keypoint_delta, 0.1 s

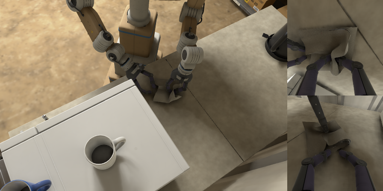R 85 943 495, 70 55 -45, -54 0 -84, 20, tips 0 -19 146, 0 18 146. L 190 931 477, -15 97 -18, 98 12 -17, 2, tips 0 6 145, 0 -12 147. Camera 1837, 5 90 44, 100 -5 0

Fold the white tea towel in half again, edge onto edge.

R500501500503500504498499496t500500500i500500501 L500500500496500501505502499t500484490i500529483
